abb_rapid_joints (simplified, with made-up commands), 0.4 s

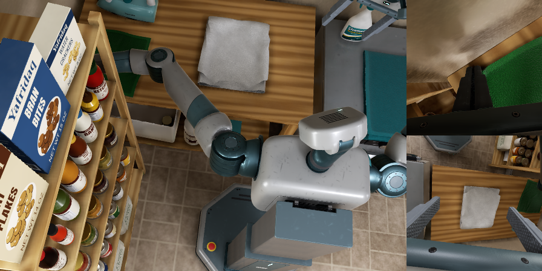R joints 125 26 -68 94 -49 103 -94, 438 -44 1455, 0 31 -95, 0 95 31, 128. L joints 74 33 102 64 121 63 -40, 448 924 879, 26 36 -90, 90 -43 9, 3. Torso joints 755. Camera -327 325 2403, 37 0 -93, 12 -99 5
T_ROB_R: MoveAbsJ [125.5,26.2,-67.6,93.6,-48.5,102.7,-94.0], v10, fine, tool0;
T_ROB_R: g_MoveTo 128.0;
T_ROB_L: MoveAbsJ [74.4,32.6,102.4,64.4,121.0,63.2,-40.5], v10, fine, tool0;
T_ROB_L: g_MoveTo 2.5;
Set_torso [755.1];

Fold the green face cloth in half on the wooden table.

T_ROB_R: MoveAbsJ [125.5,26.2,-67.6,93.5,-48.5,102.7,-94.0], v10, fine, tool0;
T_ROB_L: MoveAbsJ [75.2,32.0,99.3,64.0,117.3,64.9,-40.2], v40, fine, tool0;
T_ROB_L: g_MoveTo 0.2;
